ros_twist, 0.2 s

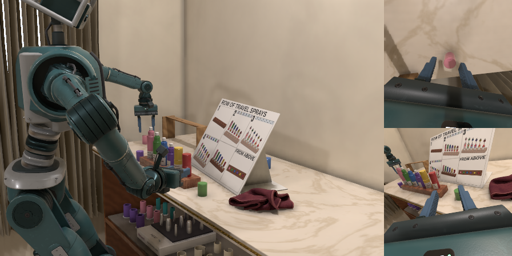R 372 -185 111, 64 77 -8, 77 -64 1, 45. L 368 641 74, 2 0 -100, -100 6 -2, 52. Base. Camera 139 -1430 497, 21 96 -20, 98 -22 0

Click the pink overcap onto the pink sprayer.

right_twist: {linear: {x: 0.000, y: 0.000, z: 0.000}, angular: {x: 0.00, y: 0.00, z: 0.00}}
right_gripper: {position: 0.045}
left_twist: {linear: {x: -0.011, y: 0.049, z: -0.009}, angular: {x: -0.02, y: -0.02, z: -0.01}}
left_gripper: {position: 0.052}
cmd_vel: {linear: {x: 0.000, y: 0.000}, angular: {z: 0.00}}
